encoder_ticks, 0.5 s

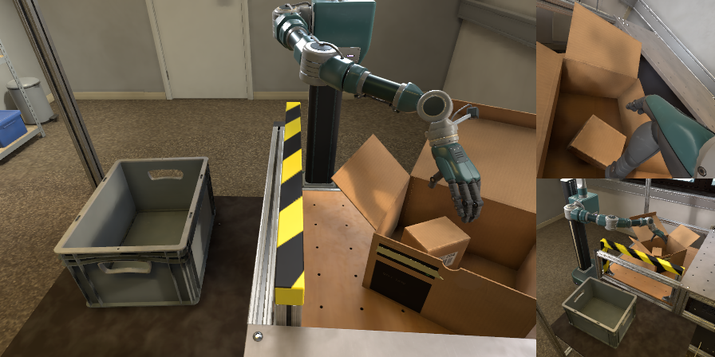R joints 83 -13 -95 44 -117 52 -137, 669 240 744, 0 1 -100, 91 41 1, 96, tips 15 -16 121, 21 106 124, 4 110 123, -12 110 120, -28 108 100. Torso joints 527. Camera 1295 -136 1238, -81 -7 -58, -7 100 -3
2988,1905,964,2543,721,2636,485,96,15,-16,121,21,106,124,4,110,123,-12,110,120,-28,108,100,527

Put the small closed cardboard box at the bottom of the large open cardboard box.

3061,1919,1000,2575,770,2702,466,96,15,-16,120,21,109,122,4,110,124,-12,111,120,-28,108,100,527
